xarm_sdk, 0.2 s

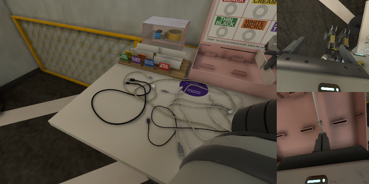R 124 -746 86, 14 -31 -94, -91 -41 0, 2. L 233 330 413, 0 0 -100, 0 -100 0, 110. Base. Head -40 42. Camera 104 -54 362, 57 -48 -67, -64 -77 0
right.set_servo_cartesian([123.7, -745.6, 85.6, 179.8, -20.1, -65.5])
right.set_gripper_position(13)
left.set_servo_cartesian([233.3, 329.8, 412.5, 179.9, -0.2, 0.1])
left.set_gripper_position(850)
base.move(0.0, 0.0, 0.0)
head.move(-39.9, 42.0)

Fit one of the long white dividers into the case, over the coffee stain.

right.set_servo_cartesian([123.6, -745.6, 76.6, 179.9, -20.2, -65.5])
right.set_gripper_position(0)
left.set_servo_cartesian([233.4, 329.9, 412.3, 179.9, -0.1, 0.1])
base.move(-0.1, 0.0, 0.0)
